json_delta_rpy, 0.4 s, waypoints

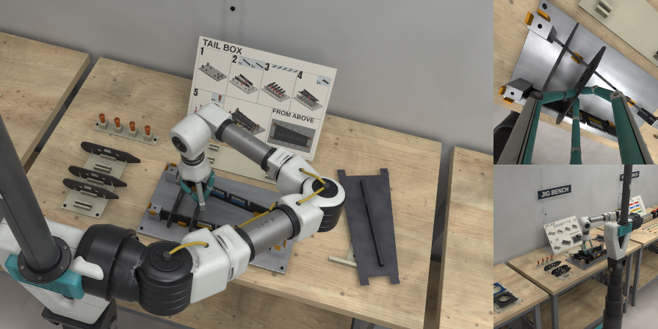R 437 -133 70, 2 -8 -100, 0 -100 8, 8, tips 0 -4 199, 11 8 200, -12 7 199. Base. Camera -379 -410 1446, 57 11 -81, 27 -96 6

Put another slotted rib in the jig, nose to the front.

{"arm": {"position": {"x": -0.1, "y": 0.0, "z": -14.6}, "rotation": {"roll": 0.0, "pitch": -0.1, "yaw": 0.0}, "grip": 0.00, "thumb": {"thumb_x": 0.0, "thumb_y": 11.2, "thumb_z": -4.2}, "index": {"index_x": -3.7, "index_y": -8.3, "index_z": -2.5}, "middle": {"middle_x": 2.9, "middle_y": -8.1, "middle_z": -1.9}}, "base": {"forward": 0.0, "left": -0.1, "turn_left": 0.0}}
